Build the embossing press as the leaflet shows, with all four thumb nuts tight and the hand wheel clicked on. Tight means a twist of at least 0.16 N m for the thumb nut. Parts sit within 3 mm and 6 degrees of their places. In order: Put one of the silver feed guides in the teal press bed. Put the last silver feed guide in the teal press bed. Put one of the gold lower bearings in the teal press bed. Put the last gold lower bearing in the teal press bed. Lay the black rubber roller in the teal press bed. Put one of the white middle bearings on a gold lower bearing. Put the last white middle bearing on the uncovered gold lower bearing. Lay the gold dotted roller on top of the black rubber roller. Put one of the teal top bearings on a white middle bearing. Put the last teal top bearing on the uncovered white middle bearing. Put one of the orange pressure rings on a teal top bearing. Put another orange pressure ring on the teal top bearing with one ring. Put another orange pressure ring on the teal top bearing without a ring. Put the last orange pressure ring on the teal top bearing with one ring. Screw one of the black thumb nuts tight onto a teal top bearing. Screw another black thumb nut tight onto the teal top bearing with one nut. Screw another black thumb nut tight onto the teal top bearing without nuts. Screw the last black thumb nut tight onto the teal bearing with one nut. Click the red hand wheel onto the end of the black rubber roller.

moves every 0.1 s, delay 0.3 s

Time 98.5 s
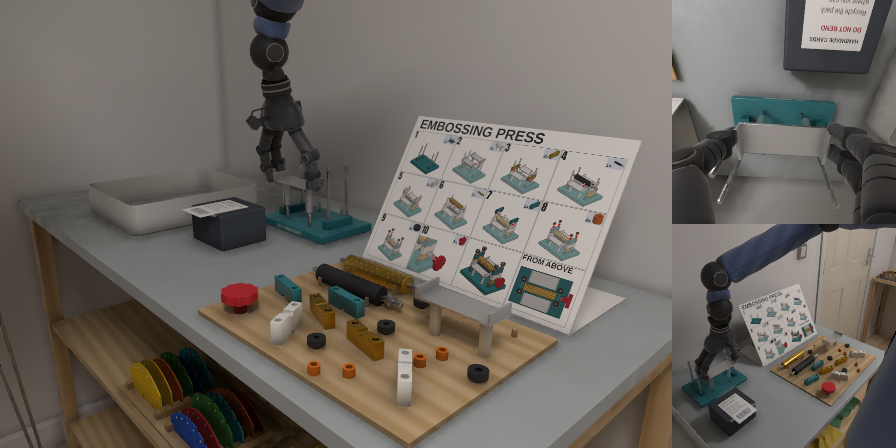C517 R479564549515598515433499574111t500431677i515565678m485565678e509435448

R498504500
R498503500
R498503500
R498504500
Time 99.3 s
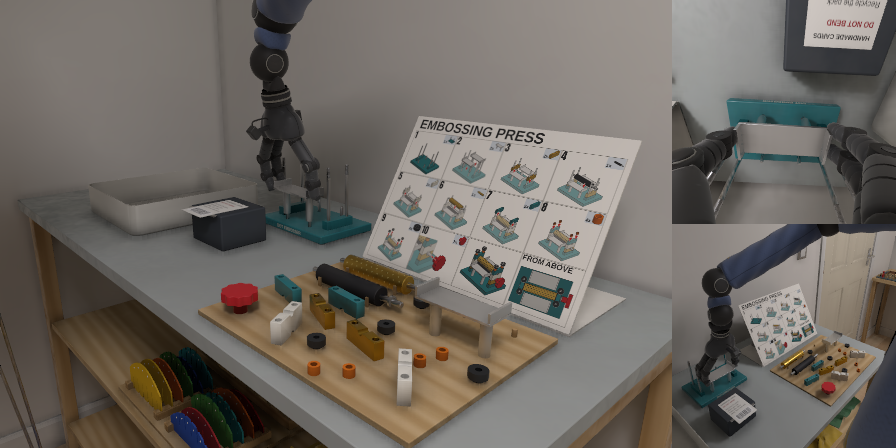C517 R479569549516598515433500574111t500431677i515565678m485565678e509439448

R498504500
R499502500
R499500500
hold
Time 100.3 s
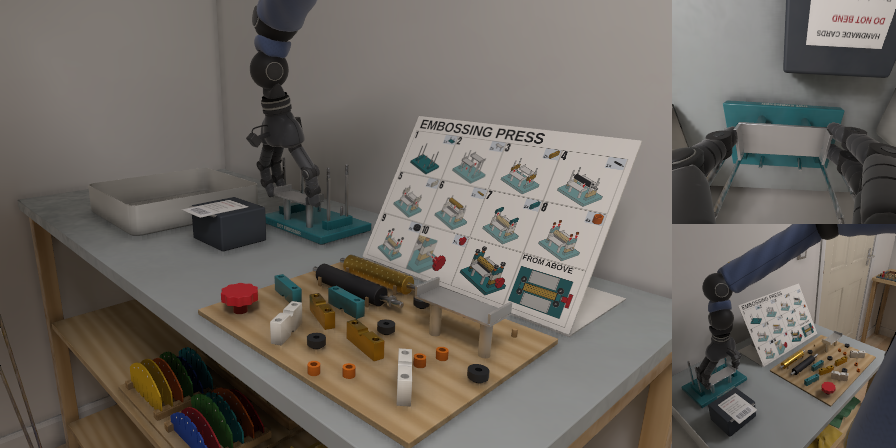C517 R479572549516598514433500574113t500430677i515566679m485566679e508441449

Rt500494500i500507500m500507500
Rt500495500
Rt500498499
hold
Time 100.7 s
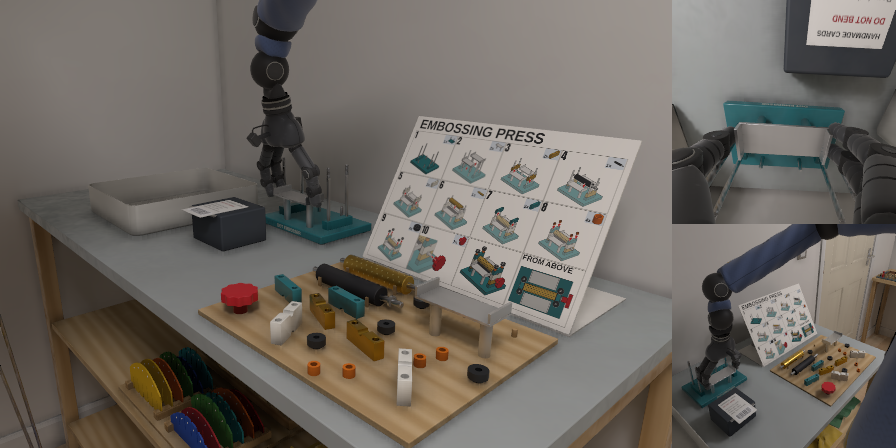C517 R479572549516598514433500574120t500427677i515569679m485569679e508441449

Rt500501500
R498489501e501492501
R499472501e504482498
R500458499e506474495
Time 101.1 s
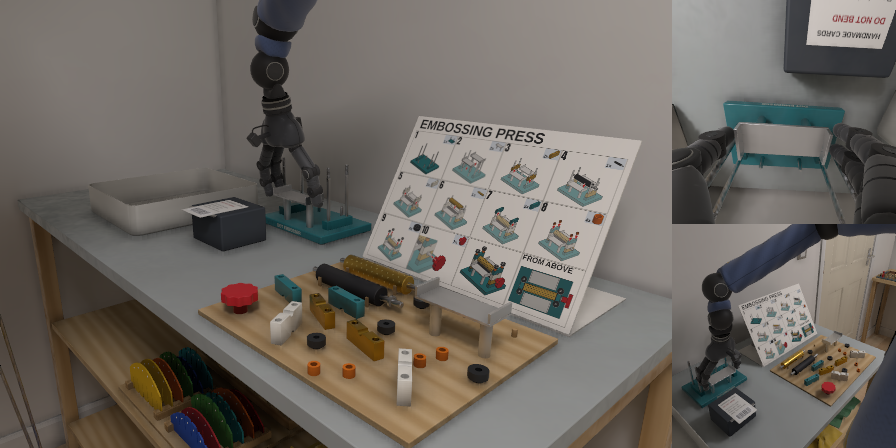C517 R479572549516598514433500574128t500424676i515574679m485574679e508441449

R500452496499500501500
R505458487498500502500
R515473471496500503500
R521487459496500504500e515490461
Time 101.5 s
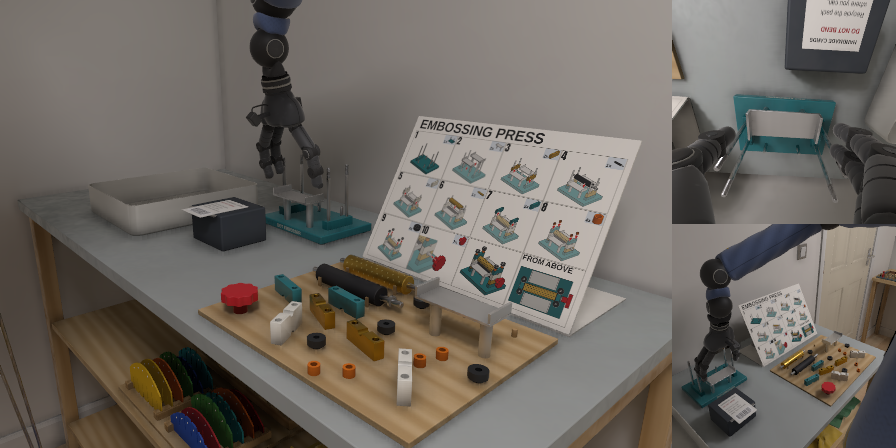C517 R479556548515598514433500574127t500424677i515574679m485574679e510430447

R523495455497500504500e515494456
R523500455497500503500e513498456
R522502455497500502500e511500457
R522502455497500502500e509500458
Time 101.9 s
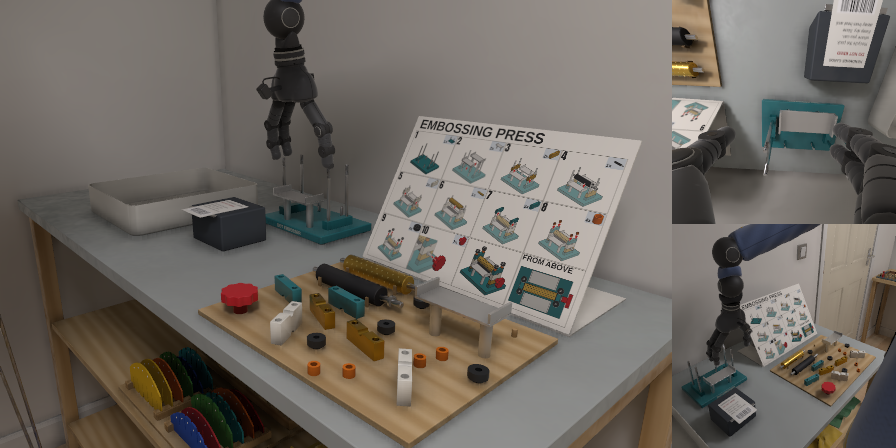C517 R489549529510599510433499574127t500424677i515574679m485574679e517424431

R522502455497500503500e508498456
R523501456497500503500
R522502456497499503500
R522503455497499502500
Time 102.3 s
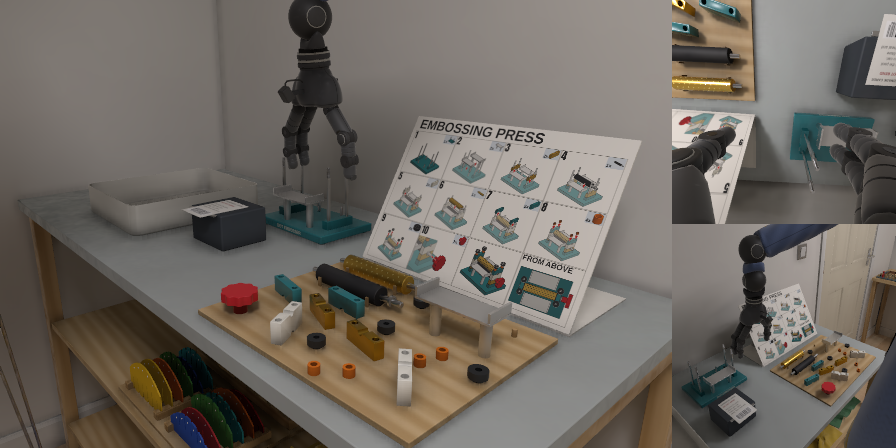C517 R500550509506600506433500574127t500424677i515574679m485574679e521423411

R522503455497500502500e502498461
R522502455497500503500e500497462
R522501456497500503500e499499462
R523501457497500502500e498499465
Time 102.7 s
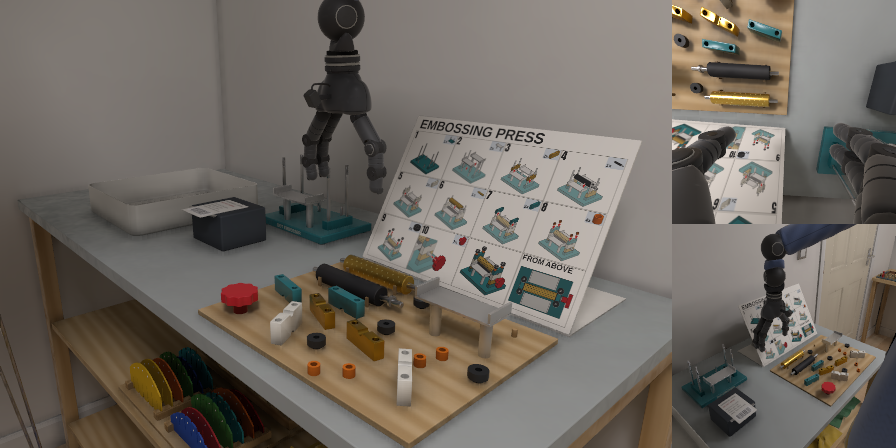C517 R510552489502600502432500573127t500424677i515574679m485574679e523422392

R521504455497500503500e497501465
R522501456497500503500e496499466
R523501456497500502500e496500469
R522502456497500502500e496499472
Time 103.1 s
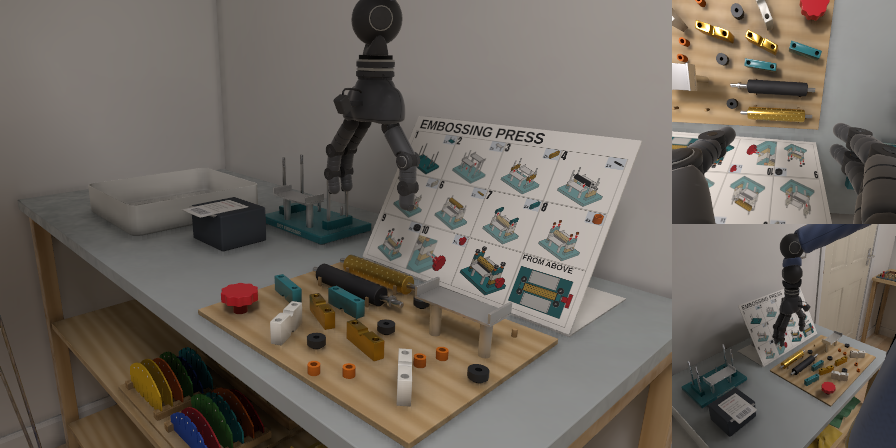C517 R520553471498600499432499573127t500424677i515574679m485574679e522421375

R522502455497500502500e495500472
R522502456497500502500e494499474
R522503455497500502500
R522503456498500502500
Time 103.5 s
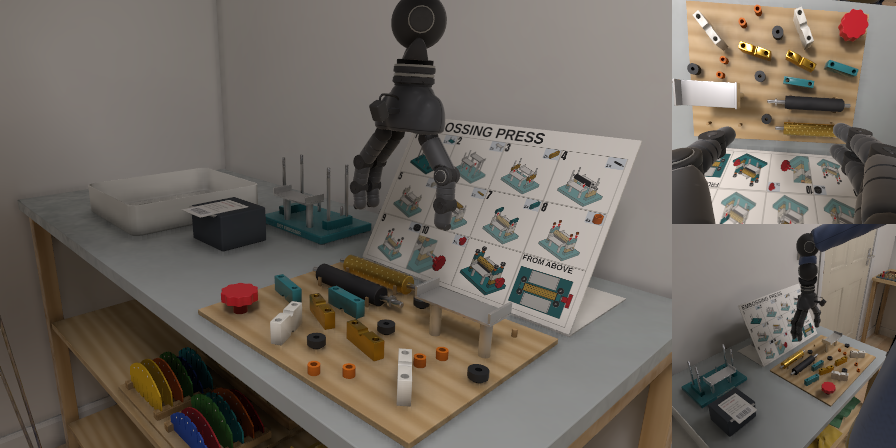C517 R530555451494600495432500573127t500424677i515574679m485574679e520420361

R522505456498500502500
R519510461497500502500e497503489
R515517470496500502500
R509516482497500502500
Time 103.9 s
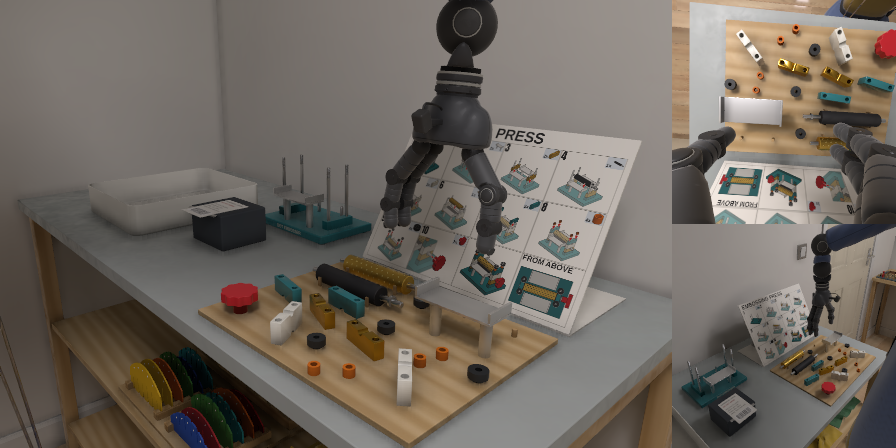C517 R541557431490599492431499573127t500424677i515574679m485574679e516420348

R502507493
hold
hold
hold
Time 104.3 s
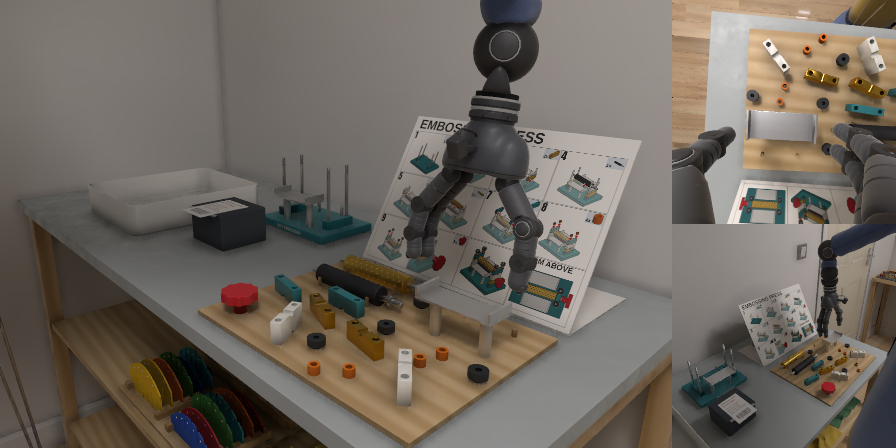C517 R546563422487598489431499573127t500424677i515574679m485574679e516422348

hold
R501508500t500496500i500504500m500504500
R502517500499499500500
R500520500
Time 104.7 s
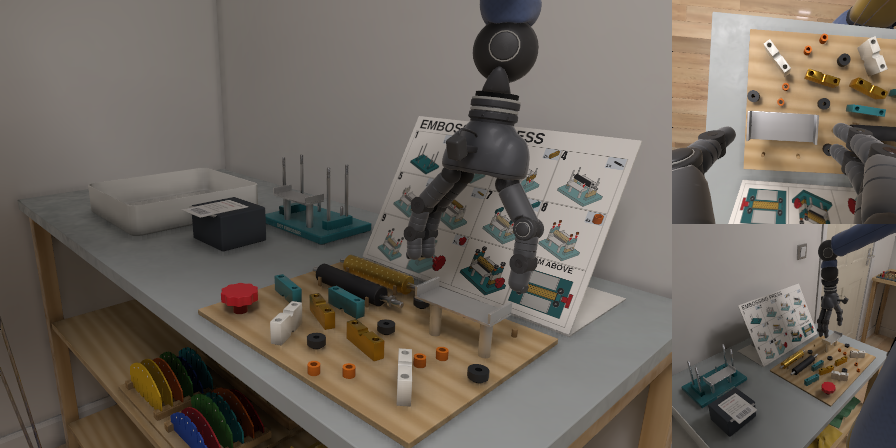C517 R546564422487599489432500573128t500424677i515574679m485574679e516422348

R499518501
R498514501
R498510500
hold
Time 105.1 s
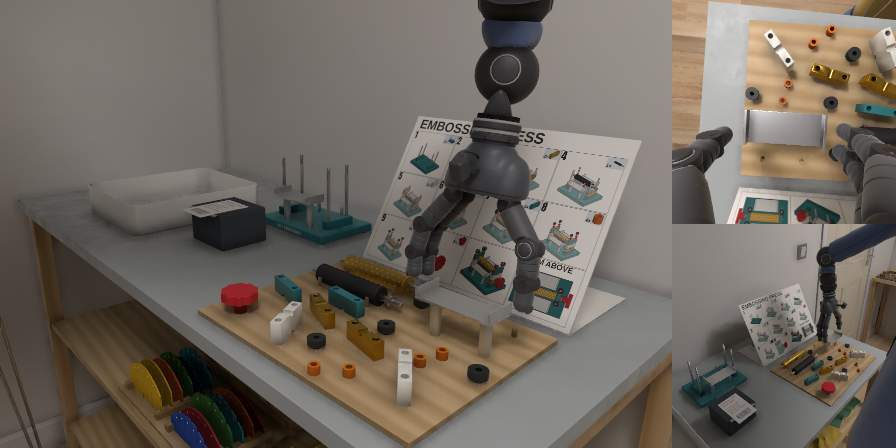C517 R547572422487598487431500572135t500420677i515578679m485578679e517427352

R498499500
hold
R499499500
R499499500t500505500i500497500m500497500
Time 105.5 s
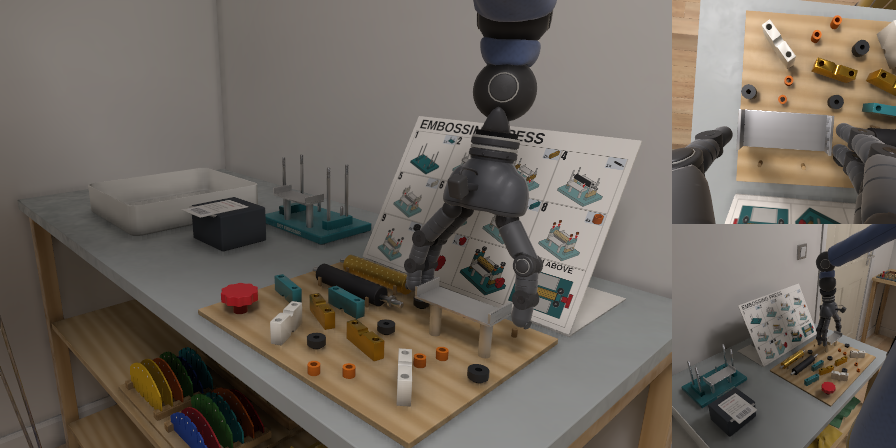C517 R546575422487598487431500572135t500420677i515578679m485578679e517428353

Rt500513500i500489500m500489500
hold
Ri500490500m500489500
Rt500499500i500501500m500496500
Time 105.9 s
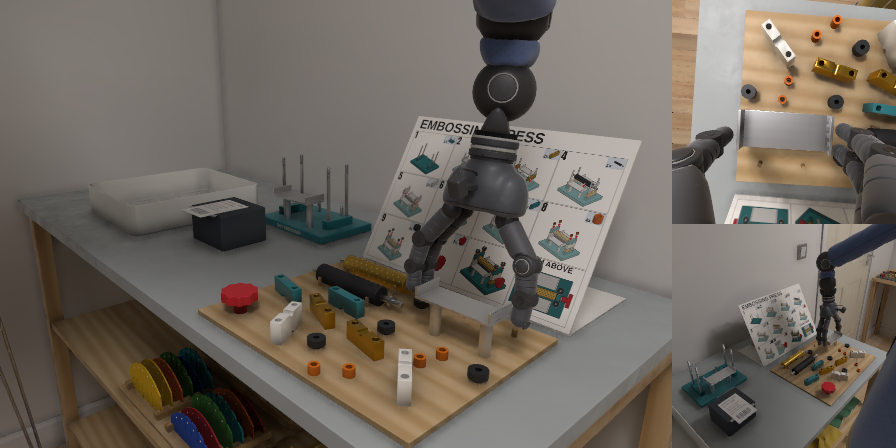C517 R546575422487598488431500572120t500429677i515571679m485571679e517428353

Rt500505502i500493501m500493501
Rt500520502i500483501m500484501
Rt500531500i500474500m500476500
Ri500476500m500477500
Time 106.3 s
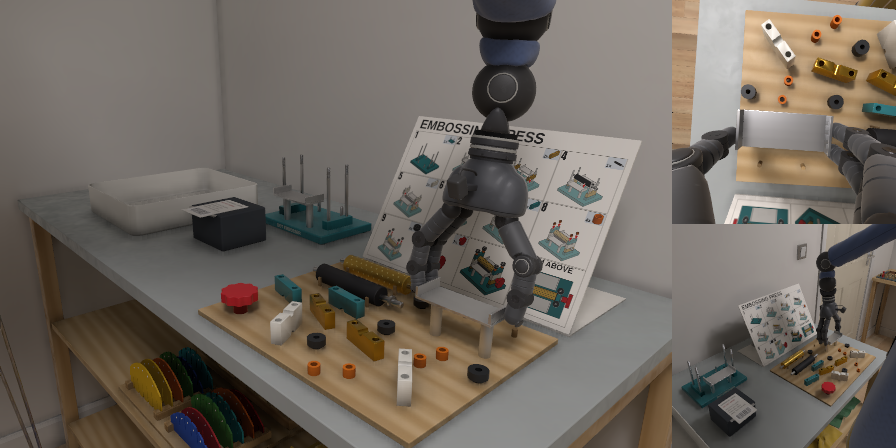C517 R546575422487598488431500572116t500430677i515568679m485567678e517428353

Rt500534498i500472499m500472499
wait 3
R499486500e500494499
R498473501e499488495
R496464508e501485499
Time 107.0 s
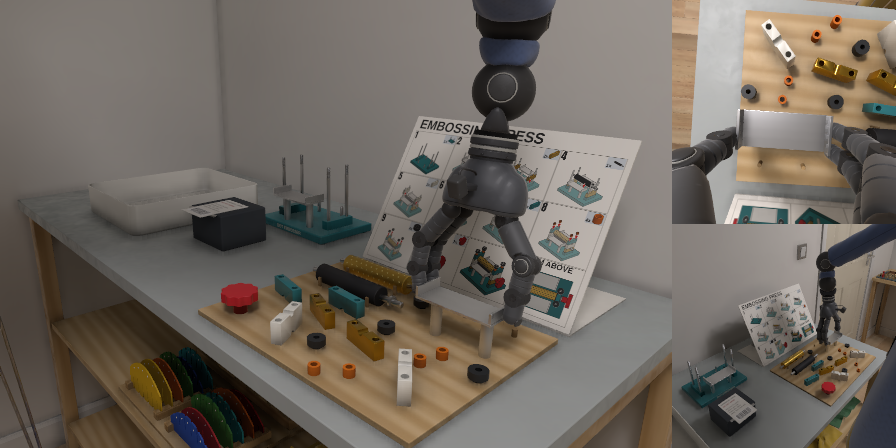C517 R546575422487598487431500572111t500432677i515566679m485566678e517428353

R493464517
R490467531
R487472543
R484480549499501500500e510495537
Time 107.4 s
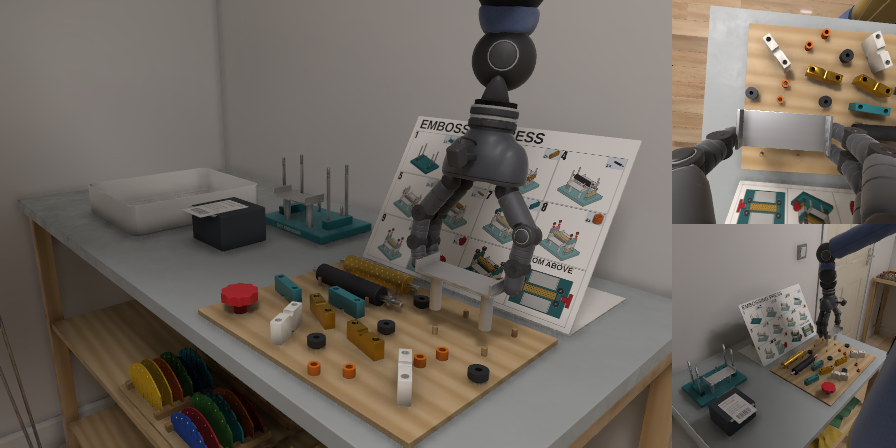C517 R545562425488599488431500572111t500432677i515566679m485566678e517422351

R484485551e510497540
R484486551e508498541
R483487550e507497542
R483487550e505487547
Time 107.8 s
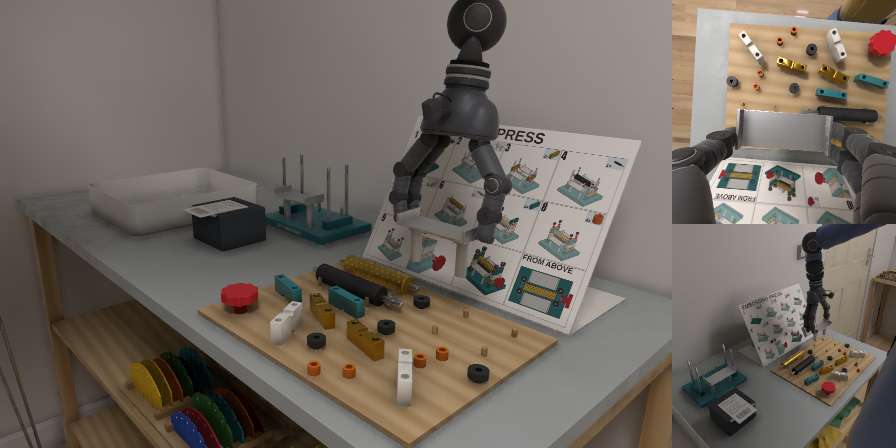C517 R539553446488598487432501573111t500432677i515566679m485566678e521418365

R483488551e504488547
R483488551e502495545
R484488550e500500544
R484488550e499500543
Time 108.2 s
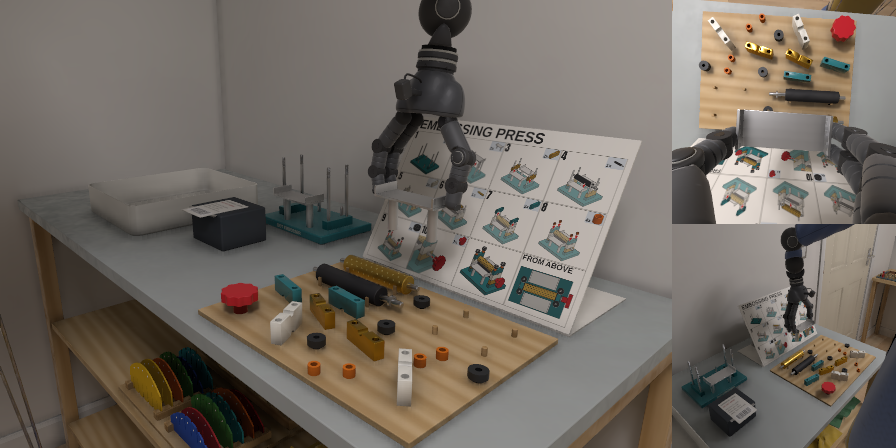C517 R532548468488598487432501573111t500432677i515566679m485566678e523414385

R483488550e497499545
R483488551501501500500e494492549
R483488551e492486550
R483488550e490491549
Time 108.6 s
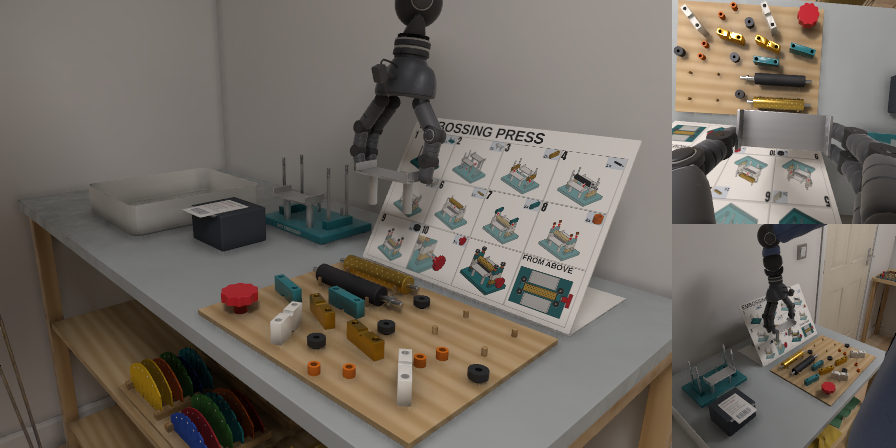C517 R525544491488598487432501573111t500432677i515566679m485566678e522413405

R483487551
R484488550
R484488551
R484489550e483500549
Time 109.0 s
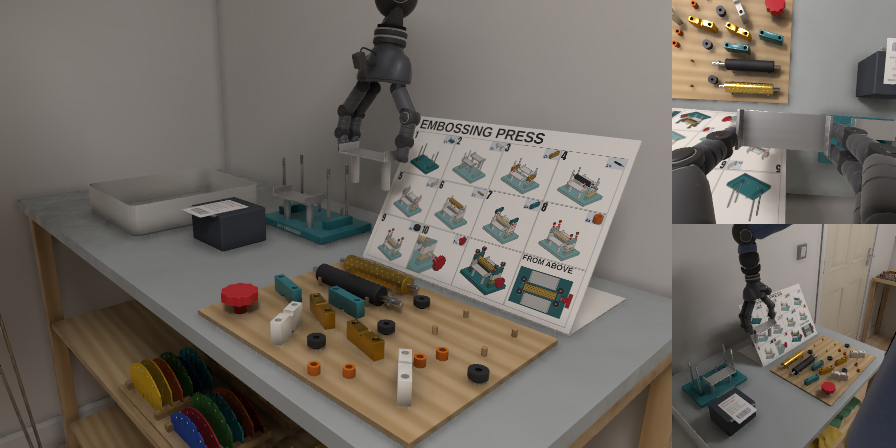C517 R518538517487598488432500574111t500432677i515566679m485566678e518408426

R483488550e478488553
R483487551e475487553
R483489551e474498551
R483493550
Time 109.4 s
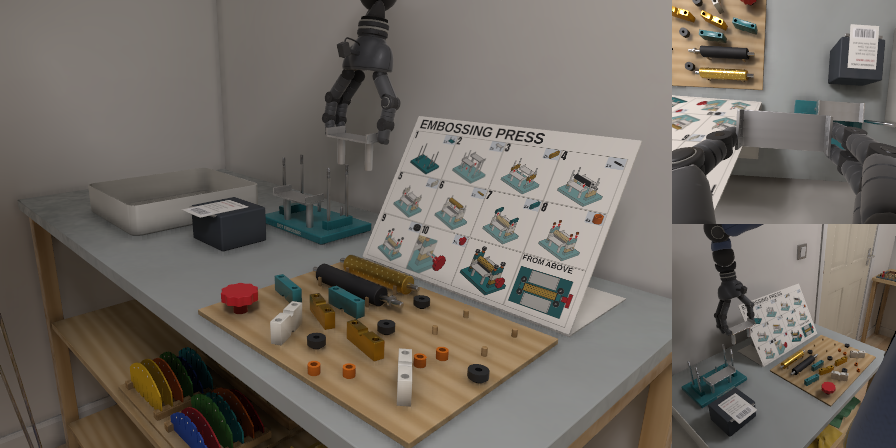C517 R512535536487598488432500574111t500432677i515566679m485566678e510405448

R484498550
R485512544
R487526536
R492540520501501499500
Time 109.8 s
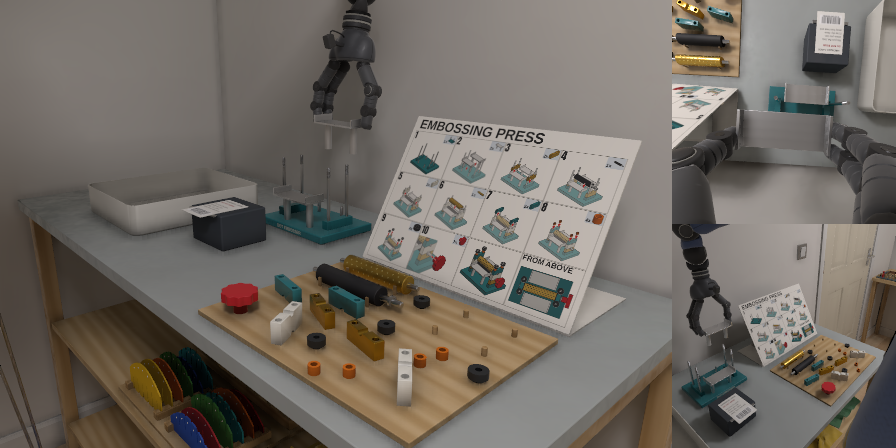C517 R504533562487598488432500574111t500432677i515566679m485566678e498406469

R497548505e487537517
R499548498e491536512
R499541498e492536508
R498525498e495527505
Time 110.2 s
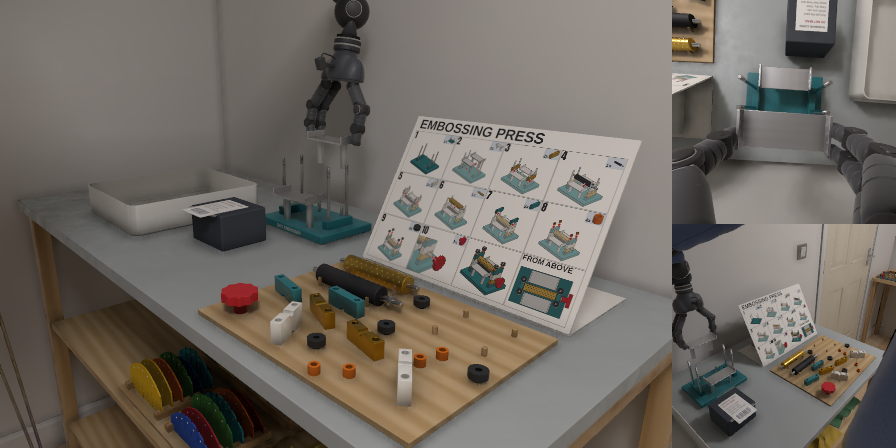C517 R502549569487598488433500574111t500432677i515566679m485566678e490419481

R499506499e498510503
Re498503504
hold
R499497499500500500500
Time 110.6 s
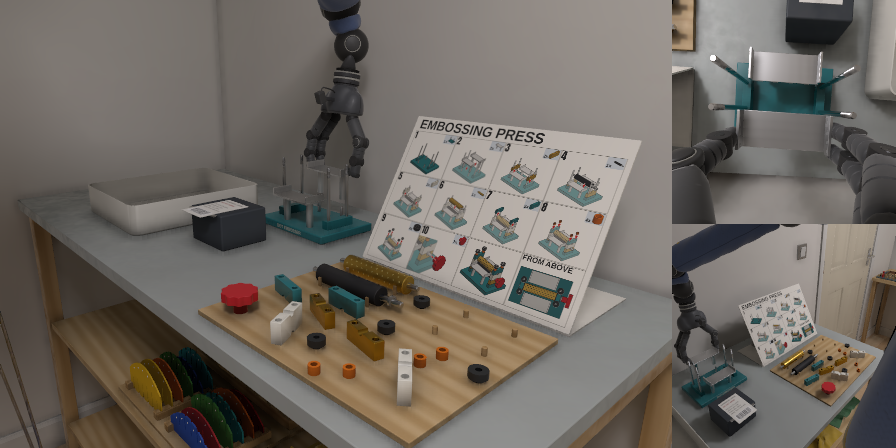C517 R502561569487598488433500574111t500432677i515566679m485566678e488428482

R498501498
R497503498499500501500
R497503498498500501500
R497503498
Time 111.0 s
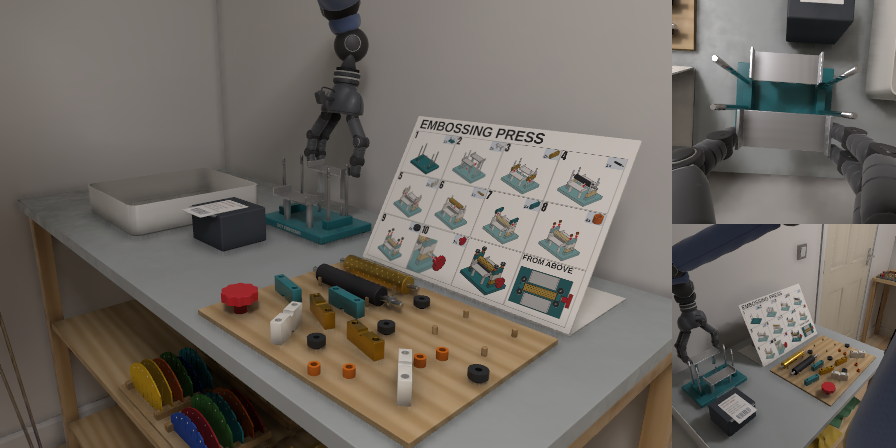C517 R502561569487598488433500574111t500432677i515566679m485566678e488428482

R496503497499499500500
R497503497499499501500
R498503498
R499504499
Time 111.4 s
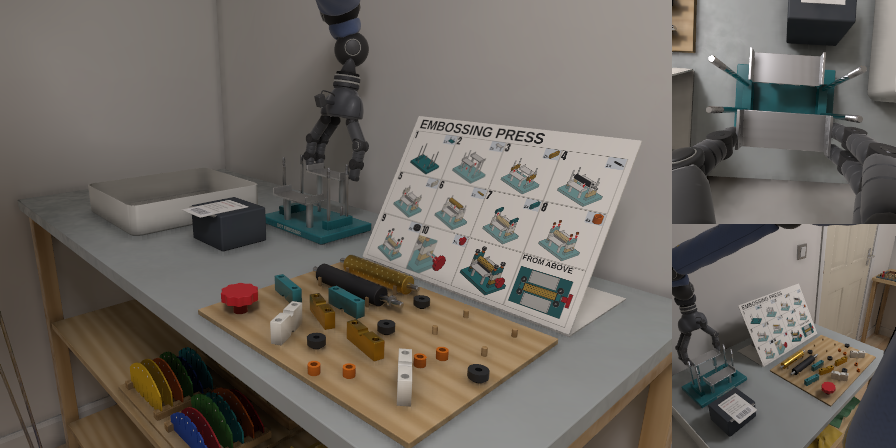C517 R501563568486598486433501574111t500432677i515566679m485566678e487430483

R499505500
R498505500
R498504499
R498503499
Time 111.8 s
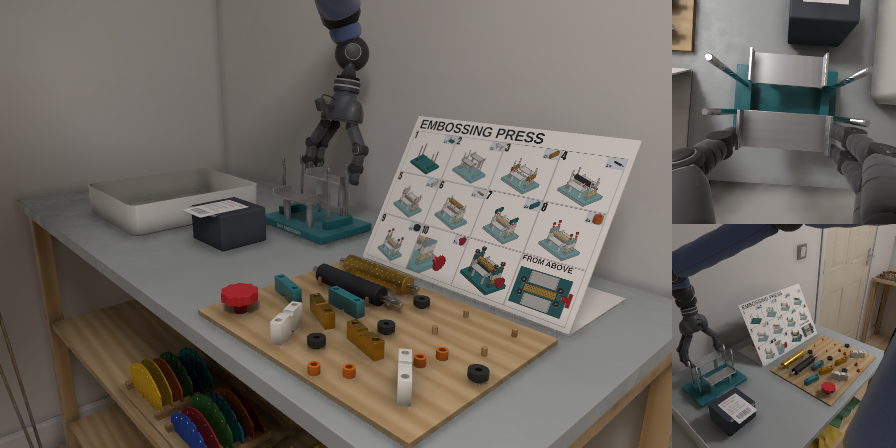C517 R501565568485598486432500574111t500432677i515566679m485566678e486432484

R499503499
R499504499
R498504500
R498504500499500499500
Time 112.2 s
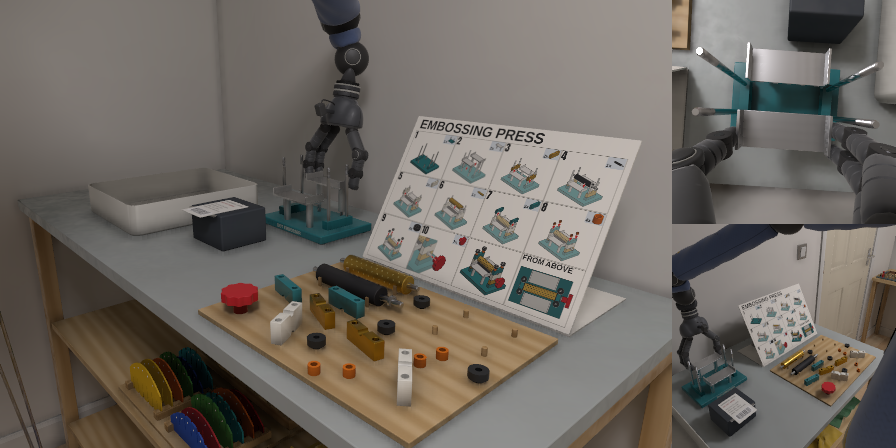C517 R501568568485598486432500574111t500432677i515566679m485566678e485434485

R498504499
R498504499
R498504499500500500500
R498504499
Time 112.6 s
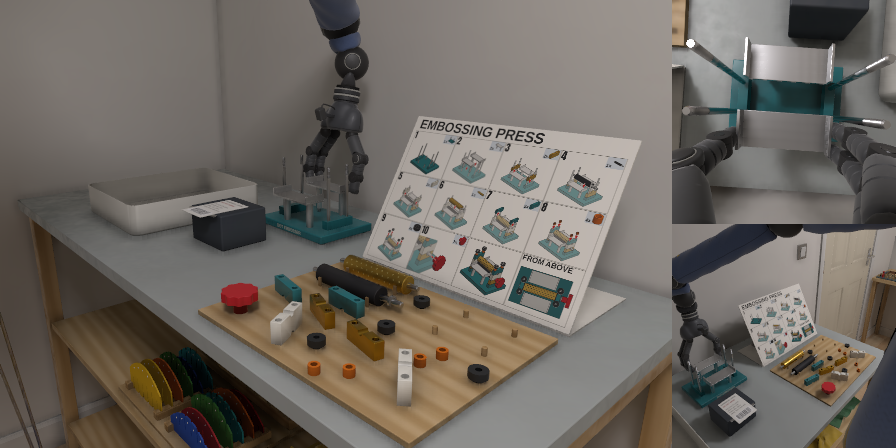C517 R501570568486598485432501574111t500432677i515566679m485566678e484436486

R499502499
R498498500
hold
hold
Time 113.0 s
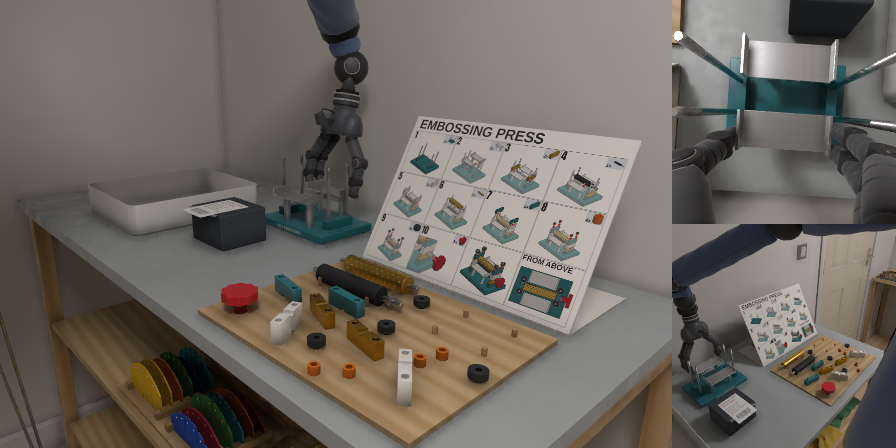C517 R501572568486598485432501574111t500432677i515566679m485566678e483437486

R499498499
hold
hold
hold
hold
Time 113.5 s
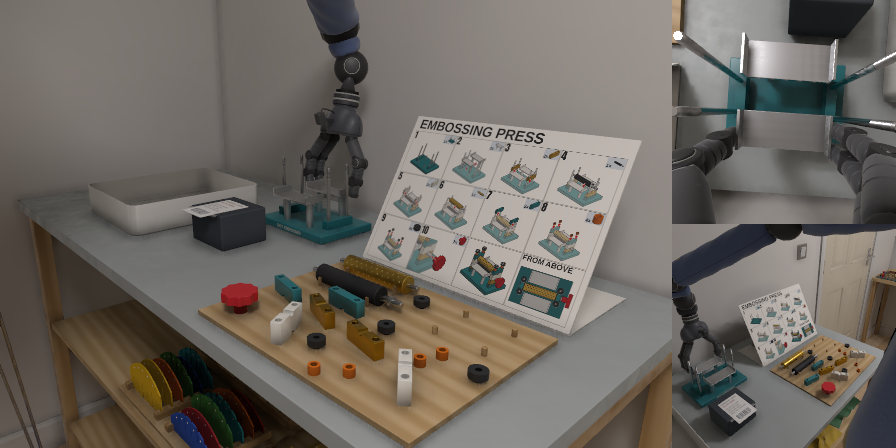C517 R501572568486598485432501574111t500432677i515566679m485566678e484437486

R499499500
R498500500
hold
R497501499
R497500499
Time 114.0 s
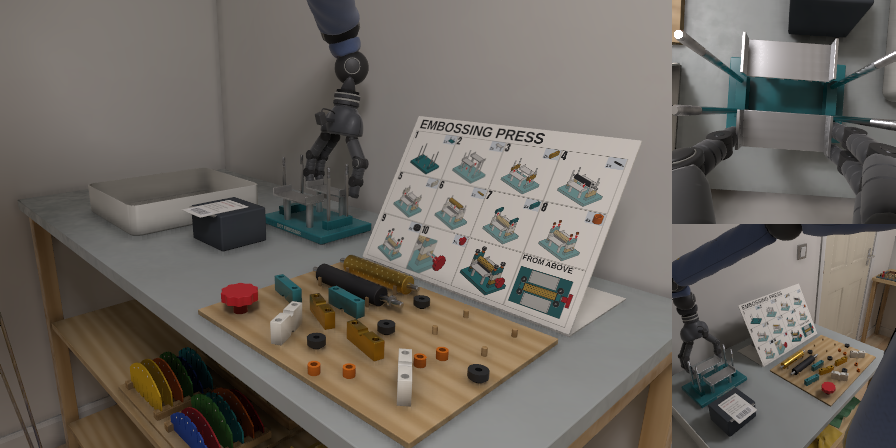C517 R501572568486598485432501574111t500432677i515566678m485565678e483437486

R497500498
R498500498
hold
R499500498
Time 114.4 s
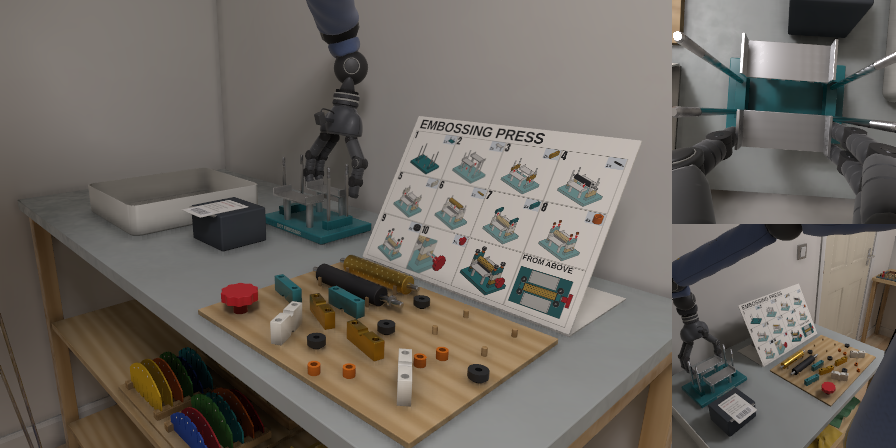C517 R501572568486598485432501574111t500432677i515566678m485565678e483437486

hold
R500499499
hold
R498500499
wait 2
